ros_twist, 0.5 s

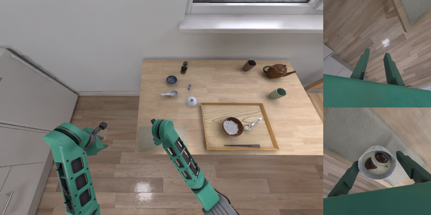R 332 -6 48, -1 0 -100, 80 -60 -1, 101. L 289 301 148, 0 0 -100, -78 -63 0, 38. Base. Head 0 69. Camera 256 0 742, 36 0 -93, 0 -100 0

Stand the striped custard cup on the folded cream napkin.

right_twist: {linear: {x: -0.001, y: 0.000, z: 0.061}, angular: {x: 0.00, y: 0.00, z: 0.00}}
right_gripper: {position: 0.102}
left_twist: {linear: {x: 0.000, y: 0.000, z: 0.000}, angular: {x: 0.00, y: 0.00, z: 0.00}}
left_gripper: {position: 0.038}
cmd_vel: {linear: {x: 0.000, y: 0.000}, angular: {z: 0.000}}
head: {pan: 0.00, tilt: 0.00}
